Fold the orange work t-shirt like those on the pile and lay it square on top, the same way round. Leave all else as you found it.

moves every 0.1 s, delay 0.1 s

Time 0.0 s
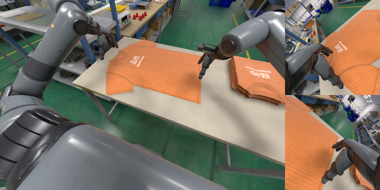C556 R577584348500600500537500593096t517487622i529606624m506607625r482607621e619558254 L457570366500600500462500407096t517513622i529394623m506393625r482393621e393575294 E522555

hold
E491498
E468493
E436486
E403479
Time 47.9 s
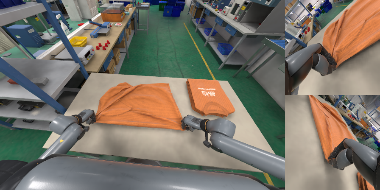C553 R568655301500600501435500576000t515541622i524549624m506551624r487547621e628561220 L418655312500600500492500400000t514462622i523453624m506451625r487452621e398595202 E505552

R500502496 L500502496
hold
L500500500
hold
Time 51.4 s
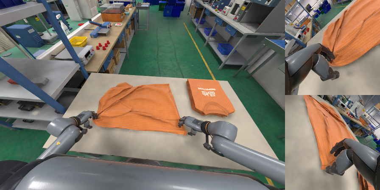C553 R568653299500600500438500579047t517515624i526579625m506579625r485579621e628561217 L418653311500600500490500401047t517485623i526422625m506422624r485422621e398592200 E505552

R501488502500506500500 L502484506500504500500
R500489503500507500500e499500493 L503486508500505500500
R501490506500509500500e498506494 L508485514500508500500
R501490510500512500500e497513493 L515484520500510500500
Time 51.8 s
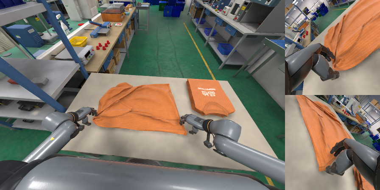C553 R568647300499600500446500584047t517515624i526579625m506579625r485579621e628559215 L419647314500600500482500402047t517485623i526422625m506422624r485422621e393589203 E505552

R500491512500513500500 L520484525500511500500
R500492514500513500500 L523485527500511500500
R501494514500513500500 L526489528500511500500
R501497513500513500500 L527493528500511499500
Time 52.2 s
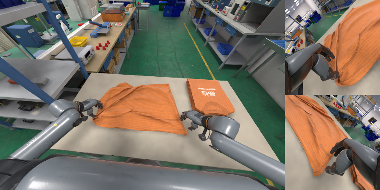C553 R569644306499600500464500593047t517515624i526579625m506579625r485579621e626566212 L428640325500600500466500406047t517485623i526422625m506422624r485422621e386588217 E505552

R500499513500513499500 L527496525500510499500
R499500512500512499500 L525498521501509500500
R500500511500511500500 L523500519501508500500
R500501511500511500500 L523501518500507499500
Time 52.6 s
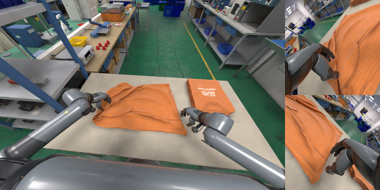C553 R569643311500600500482500598047t517515624i526579625m506579625r485579621e623578213 L439639335500600500453500412047t517485623i526422625m506422624r485422621e384591234 E505552

R499502510500511500500 L521502517500506499500
R499502509501510500500 L519503516501506500500
R499502509501509500500 L517504514501506500500
R499503508500508500500 L516505512500506500500
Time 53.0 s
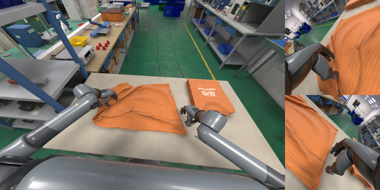C553 R568644315499600500498500600047t517515624i526579625m506579625r485579621e619587215 L448640342500600500444500417047t517485623i526422625m506422624r485422621e386594246 E505552

R499503507500507500500 L514506510500505500500
R498503505500506500500 L511506508500504499500
L507504505
R500501500
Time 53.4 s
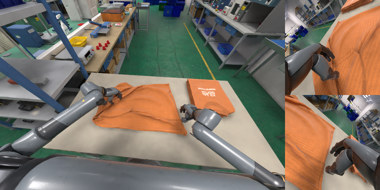C553 R568645318499600500508500600047t517515624i526579625m506579625r485579621e616593217 L454643347501600500439500421047t517485623i526422625m506422624r485422621e389596253 E505552

R500500500
hold
R500500500t500498500i500502500m500502500r500502500 L500501500t500502500i500498500m500498500r500497500
R499504500t500497500i500503500m500504500r500503500 L500504501500499500500t500503500i500496500m500496500r500496500
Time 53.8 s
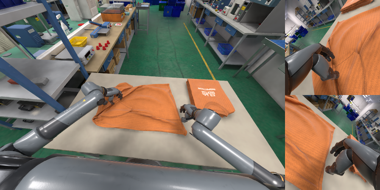C553 R568645318499600500508500600047t517515624i526579625m506579625r485579621e616593218 L454643347501600500439500421047t517485623i526422625m506421624r485422621e389597253 E505552

R499509500t500497500m500503500 L500509501
R498513501 L501512500500498501500
R497515501500500499500 L502515500500497501500
R497516500 L502517501501497500500
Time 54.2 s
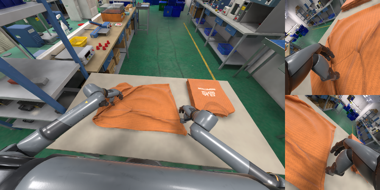C553 R567650318500600500508500600053t517512624i527581625m506582625r484582621e615595218 L454647347500600500441500419053t517488623i527418625m506418624r484418621e390598253 E505552

R497516501 L502518501501497500500
R497516501 L501518501500497500500
R498515502 L501517501500497500500
R498513501 L501516501
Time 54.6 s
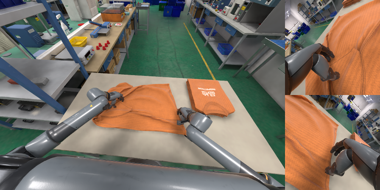C553 R566657319500600500508500600053t517512624i527581625m506582625r484582621e612599218 L455655348500600500445500417054t517488623i527418625m506418624r484418621e393602252 E505552

R498510500 L501513501500498501500
R499505500 L500507501
L500502500
hold
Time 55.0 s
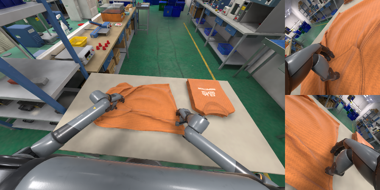C553 R565660319500600500508500600053t517512624i527581625m506582625r484582621e611601218 L455659348499600500446500416054t517488623i527418625m506418624r484418621e396605252 E505552

hold
R500500500
R500502500 L500502500
R500503500 L500503500
R500503500 L500503500
R500503500 L500503500
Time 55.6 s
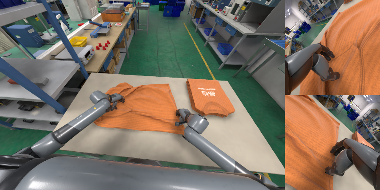C553 R565661319500600500508500600053t517512624i527581625m506582625r484582621e610601218 L455660348499600500446500416054t517488623i527418625m506418624r484418621e396605252 E505552

R500503500 L500503500
R500503500 L500502500
R500503500 L500502500
R500503500 L500503500
